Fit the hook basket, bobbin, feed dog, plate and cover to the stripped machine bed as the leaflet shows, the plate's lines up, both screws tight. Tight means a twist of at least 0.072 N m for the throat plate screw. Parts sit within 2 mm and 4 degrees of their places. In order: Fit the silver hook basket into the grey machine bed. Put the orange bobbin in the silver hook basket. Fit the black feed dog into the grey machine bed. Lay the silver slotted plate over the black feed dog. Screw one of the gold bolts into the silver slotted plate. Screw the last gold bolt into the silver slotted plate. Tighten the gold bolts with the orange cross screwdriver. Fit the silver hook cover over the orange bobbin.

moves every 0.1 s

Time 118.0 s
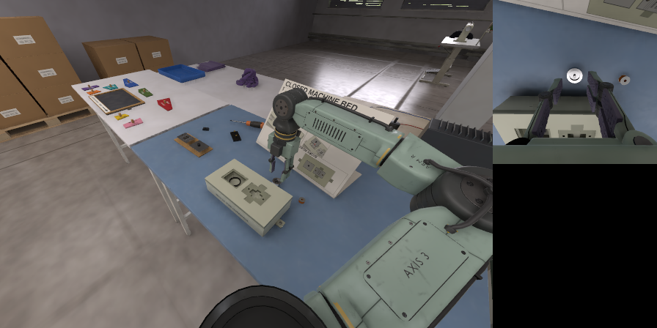C542 R526614363500600500573500432044e578559289 E512542

R500510500
R500514501
R500516501
R500515500
R500511500
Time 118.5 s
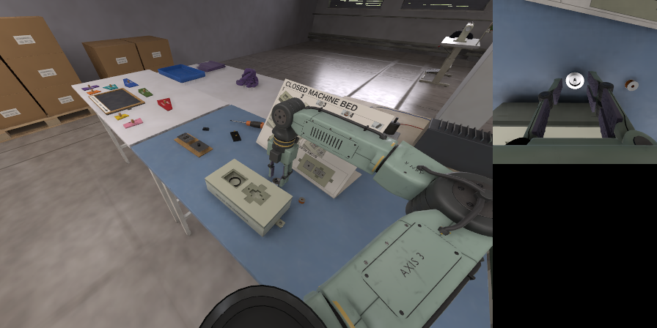C543 R526621363500600500573500432044e579563290 E512542

R501507500
R500504500
R500502500
Re500497499
hold
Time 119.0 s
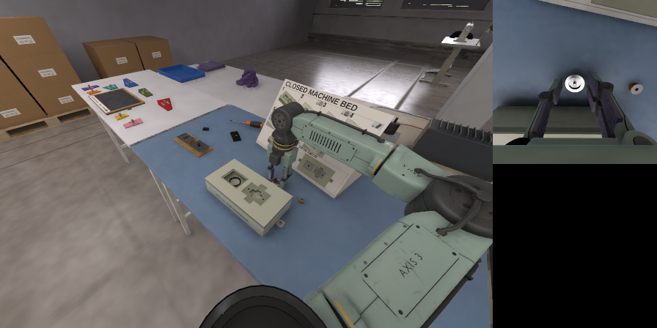C543 R526623363500600500573500432044e579564290 E512542

hold
R500500500500500500483
hold
hold
hold
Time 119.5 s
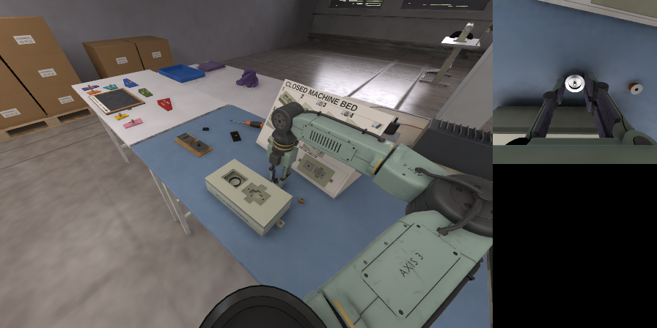C543 R526623363500600500573500432033e579564290 E512542

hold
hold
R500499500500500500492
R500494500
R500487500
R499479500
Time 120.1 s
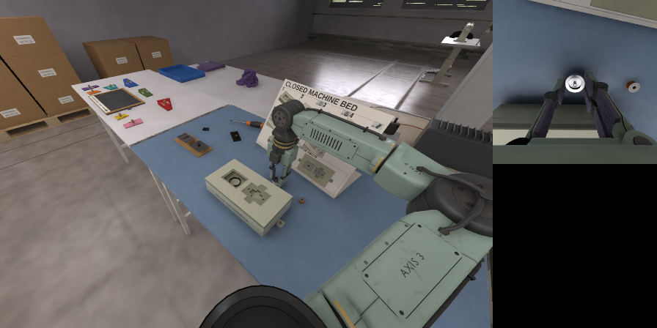C543 R526620363500600500573500432032e579563290 E512542

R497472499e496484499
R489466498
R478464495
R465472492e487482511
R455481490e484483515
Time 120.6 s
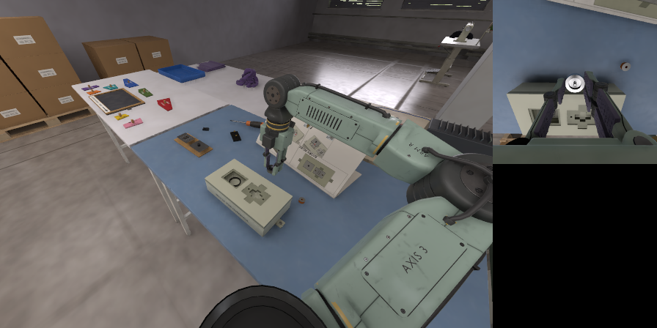C542 R517604361500600500573500432032e575554292 E512542

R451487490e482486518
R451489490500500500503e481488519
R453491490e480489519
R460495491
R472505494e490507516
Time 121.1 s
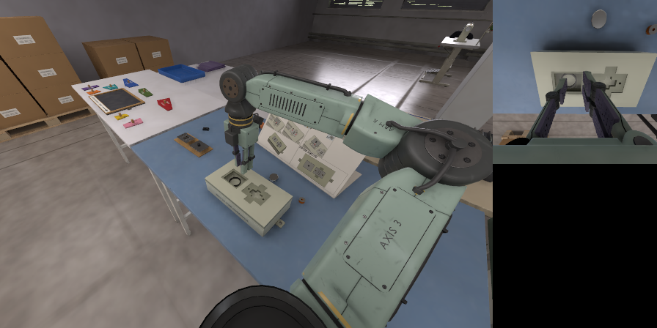C542 R495599356501600500573500432027e564547302 E512542

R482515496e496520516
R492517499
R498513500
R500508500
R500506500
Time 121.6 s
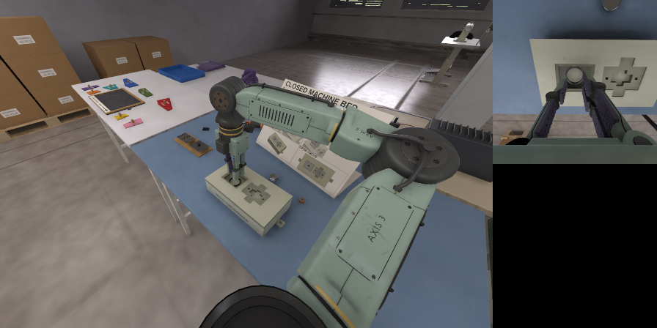C542 R488605355500600500573500432027e564554307 E512542

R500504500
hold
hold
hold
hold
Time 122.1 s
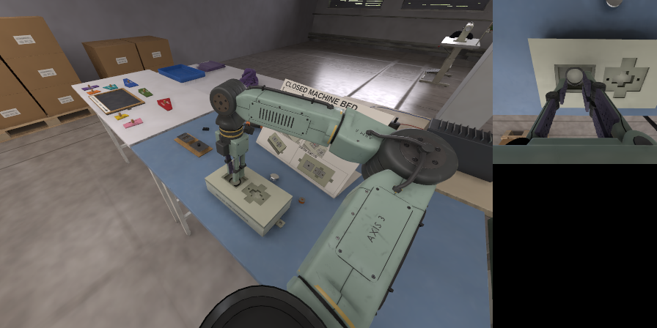C543 R488606355500600500573500432027e564554307 E512542

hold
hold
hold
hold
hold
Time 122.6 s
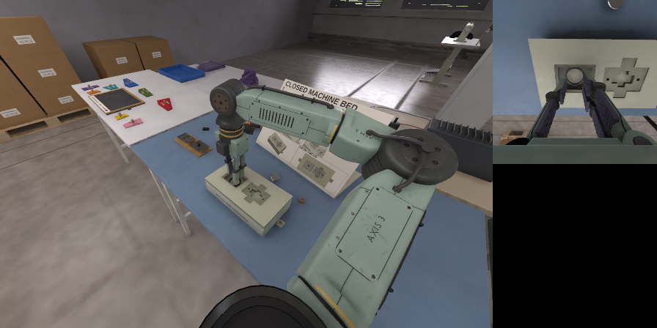C543 R488606355500600500573500432027e564554307 E512542

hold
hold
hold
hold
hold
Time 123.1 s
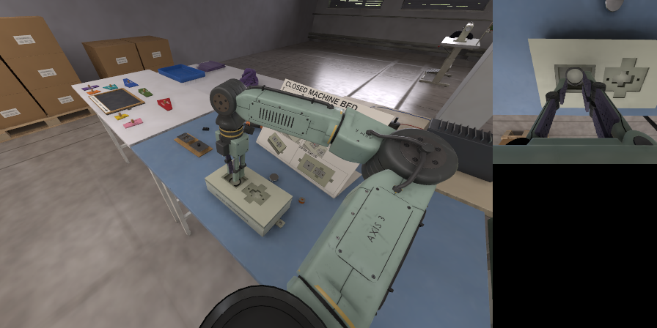C543 R488606355500600500573500432027e564554307 E512542

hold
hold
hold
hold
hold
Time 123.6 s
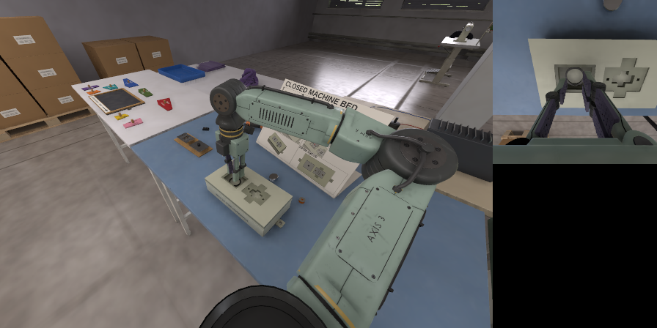C543 R488606355500600500573500432027e564554307 E512542

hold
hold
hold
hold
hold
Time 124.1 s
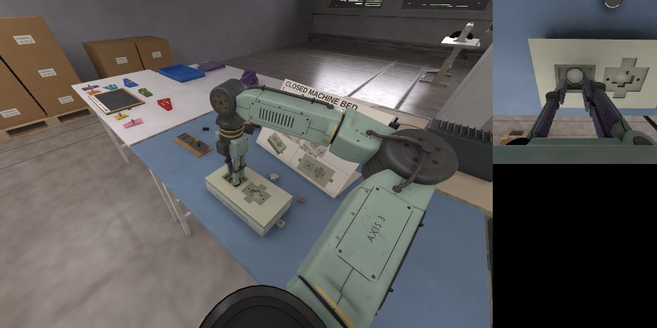C543 R488606355500600500573500432027e564554307 E512542

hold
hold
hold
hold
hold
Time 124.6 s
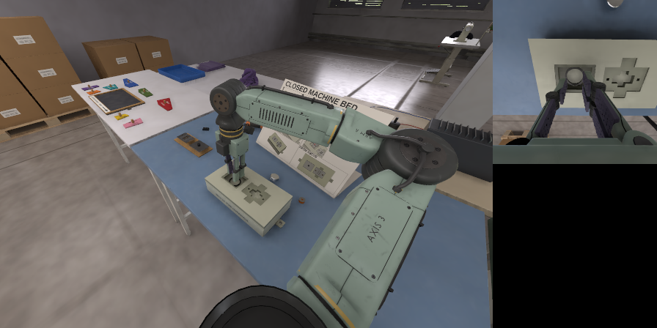C543 R488606355500600500573500432027e564554307 E512542

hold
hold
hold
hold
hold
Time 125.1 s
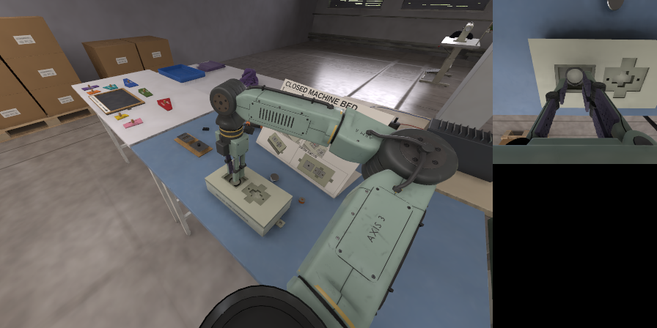C543 R488606355500600500573500432027e564554307 E512542

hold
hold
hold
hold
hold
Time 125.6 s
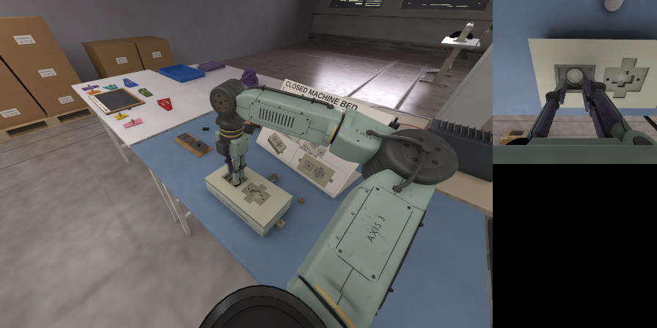C543 R488606355500600500573500432027e564554307 E512542

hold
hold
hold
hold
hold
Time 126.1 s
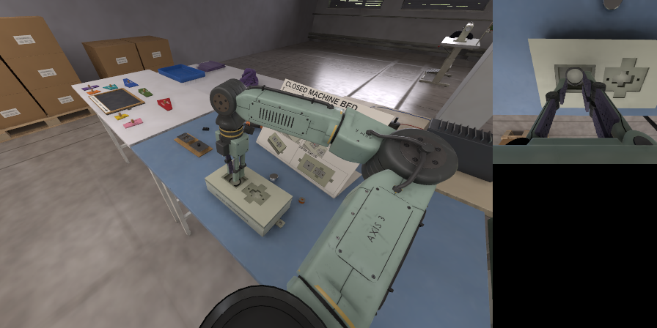C543 R488606355500600500573500432027e564554307 E512542

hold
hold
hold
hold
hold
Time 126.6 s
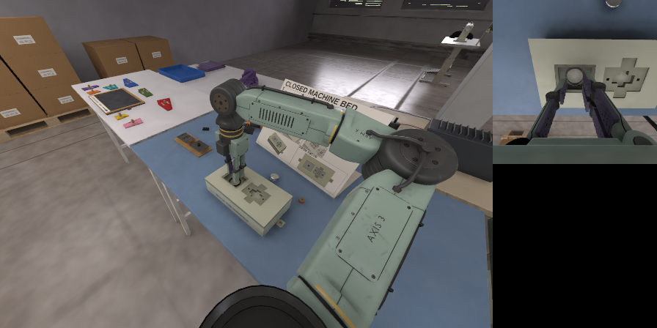C543 R488606355500600500573500432027e564554307 E512542

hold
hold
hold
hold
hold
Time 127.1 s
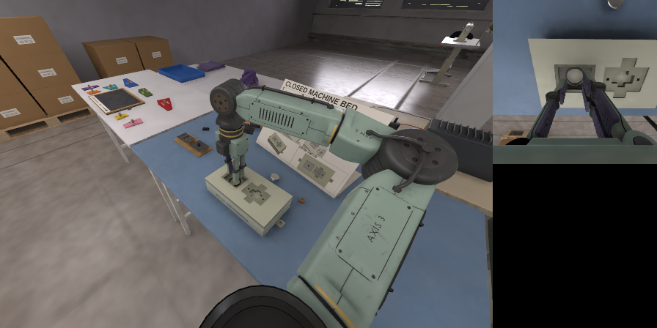C543 R488606355500600500573500432027e564554307 E512542

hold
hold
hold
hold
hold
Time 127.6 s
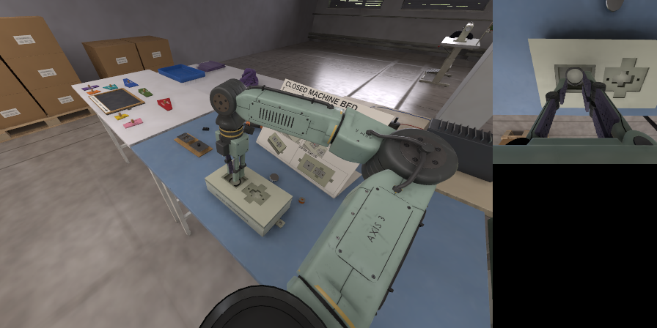C543 R488606355500600500573500432027e564554307 E512542

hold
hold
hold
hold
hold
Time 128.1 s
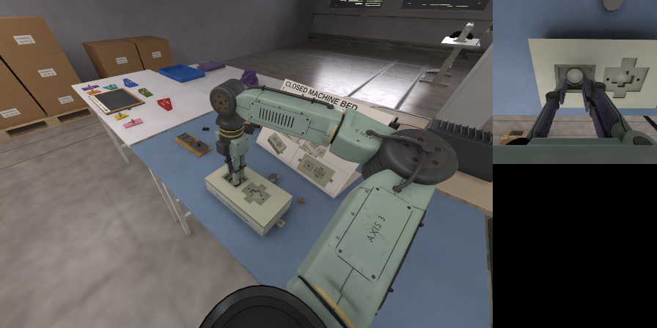C543 R488606355500600500573500432027e564554307 E512542

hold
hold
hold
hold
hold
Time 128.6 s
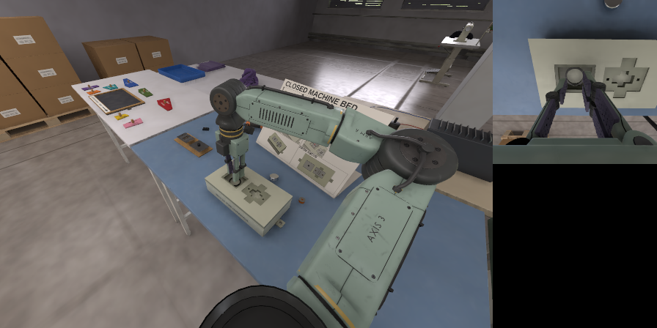C543 R488606355500600500573500432027e564554307 E512542

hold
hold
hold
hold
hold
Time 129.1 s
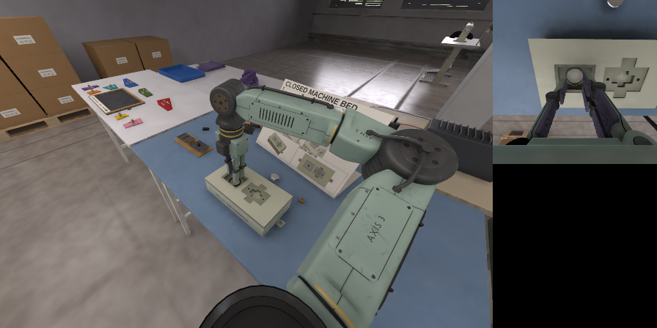C543 R488606355500600500573500432027e564554307 E512542

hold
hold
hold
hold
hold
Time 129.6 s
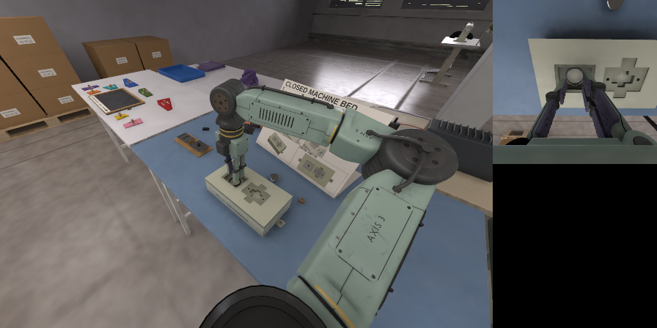C543 R488606355500600500573500432027e564554307 E512542

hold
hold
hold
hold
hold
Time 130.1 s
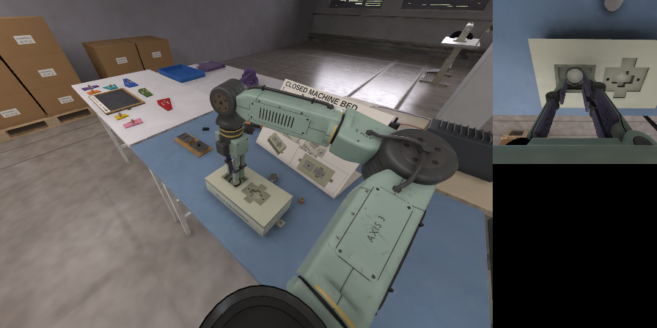C543 R488606355500600500573500432027e564554307 E512542

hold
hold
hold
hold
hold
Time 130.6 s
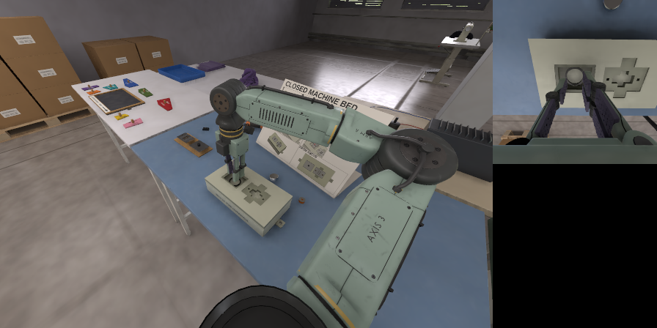C543 R488606355500600500573500432027e564554307 E512542

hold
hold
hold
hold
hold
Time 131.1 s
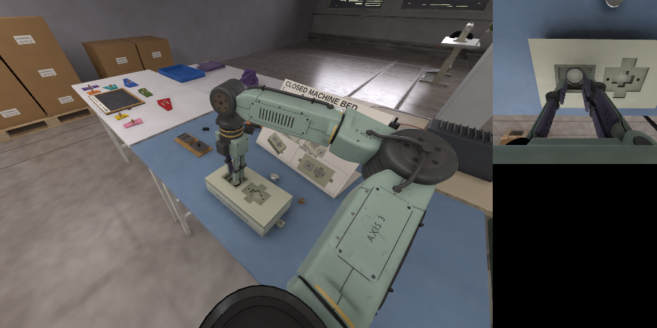C543 R488606355500600500573500432027e564554307 E512542

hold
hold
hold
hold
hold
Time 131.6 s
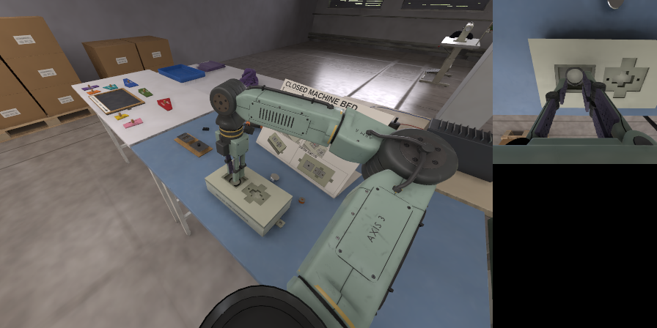C543 R488606355500600500573500432027e564554307 E512542

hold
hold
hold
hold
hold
